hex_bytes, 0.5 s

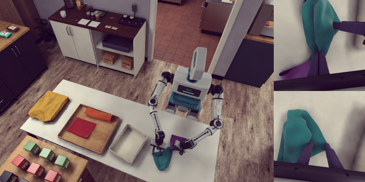R 166 1702 660, -9 97 -24, -93 0 36, 43. L 304 1699 705, -46 87 18, -81 -50 32, 2. Base. Camera 1721, 0 77 64, 100 1 0

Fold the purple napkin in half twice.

7F8803837800800800BAA800800800800800800FD7800800800
